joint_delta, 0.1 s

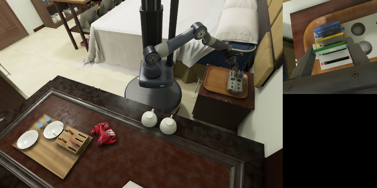R joints -105 73 46 -42 34 65, -54 730 108, 22 60 -77, 94 -35 0, 59. Torso joints 165. Base. Camera 1010 52 996, -65 -11 -75, -8 99 -8

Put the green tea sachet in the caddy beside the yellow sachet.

R500505496499499501496 B500500500
